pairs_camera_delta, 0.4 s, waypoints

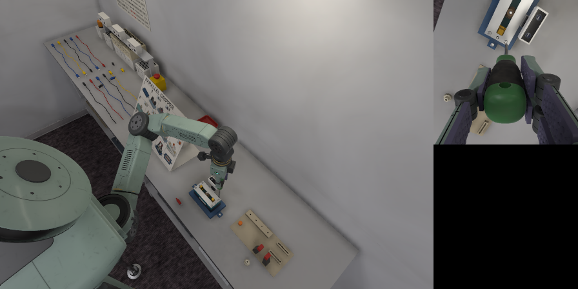R 13 135 943, -2 59 81, 35 -75 56, 31. Base. Camera 1094, 3 -59 -81

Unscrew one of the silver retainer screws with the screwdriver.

position x=+0 y=+3 z=+5 rotation rx=-0.1 ry=-0.3 rz=+0.0 grip=-30 | base forward=+0 left=+0 turn_left=+0.0
